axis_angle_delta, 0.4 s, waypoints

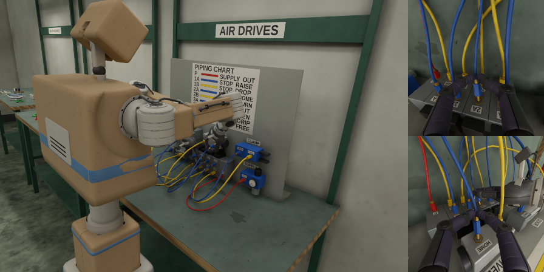R 549 10 182, 17 57 -81, 1 82 58, 0, tips 0 -9 147, 0 7 148. L 549 91 79, 22 -27 -94, 3 96 -27, 2, tips 0 9 148, 0 -9 148. Base. Camera -339 -778 631, 70 65 -31, 69 -72 6

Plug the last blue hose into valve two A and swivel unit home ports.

right position: -0.1 -0.8 2.1; rotation: -0.13 -0.64 -0.76 0.2; thumb: 0.0 2.0 -1.0; index: 0.0 -2.7 -1.5
left position: 0.1 0.6 1.7; rotation: 0.10 -0.84 0.53 0.3; gripper: 0.0; thumb: 0.0 -2.4 -1.3; index: 0.0 3.2 -2.0
base: 0.0 0.0 0.0
